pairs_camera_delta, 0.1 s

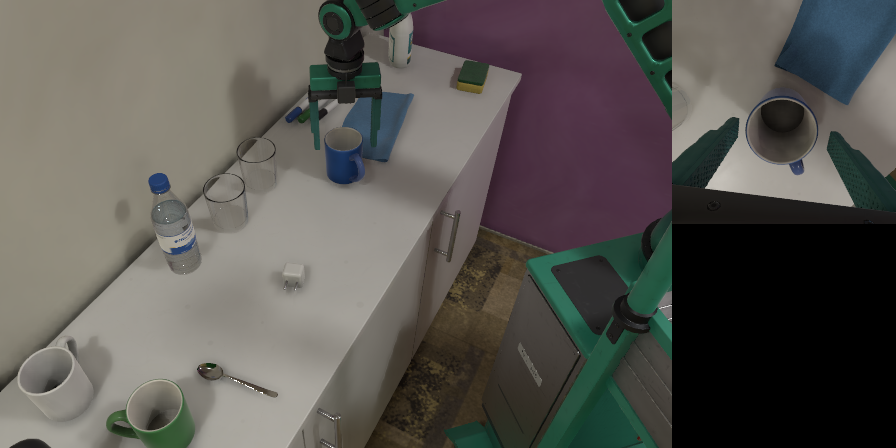R 19 -170 1180, 2 68 73, 100 -5 2, 104. Camera 850, -2 -68 -74

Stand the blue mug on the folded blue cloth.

position x=+0 y=+17 z=+19 rotation rx=+0.0 ry=-0.1 rz=+0.1
